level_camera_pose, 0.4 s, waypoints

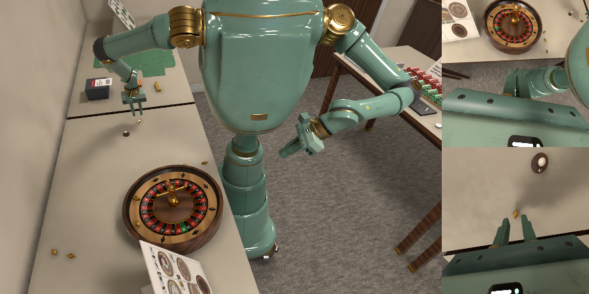R -398 856 1150, 0 100 -1, -96 0 -27, 25. L 215 616 634, -66 75 1, 3 0 100, 4. Base. Camera 1754, 2 68 73, 100 -3 0
R401714538500600499404500473025 L554654409434575501503500600004 B500500500

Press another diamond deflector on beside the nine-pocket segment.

R401715538500600500404500473025 L554654408434575501503500600007 B499500500
